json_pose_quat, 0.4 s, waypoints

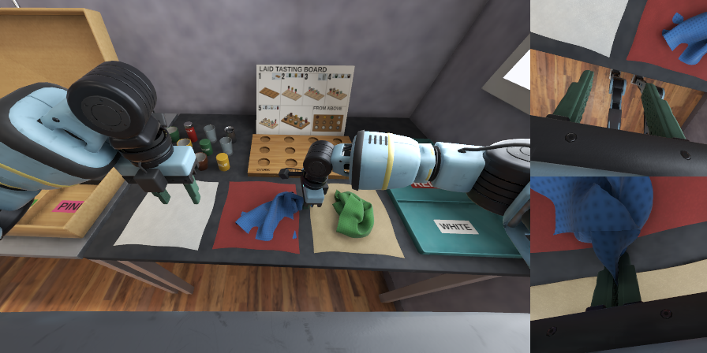R 508 -135 812, 0 0 -100, 100 -2 0, 3. L 400 179 1011, 0 0 -100, 0 -100 0, 55. Base. Head 0 49. Camera 187 0 1320, 66 0 -75, 0 -100 0
{"right": {"position": [0.508, -0.135, 0.812], "rotation": [0.001, 0.712, 0.702, -0.002], "gripper": 0.003}, "left": {"position": [0.400, 0.179, 1.011], "rotation": [0.001, 1.000, -0.001, -0.002], "gripper": 0.055}, "base": [0.000, 0.000, 0.000], "head": [0.002, 0.851]}

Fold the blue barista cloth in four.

{"right": {"position": [0.505, -0.131, 0.841], "gripper": 0.000}, "left": {"rotation": [0.001, 1.000, 0.000, -0.002]}}
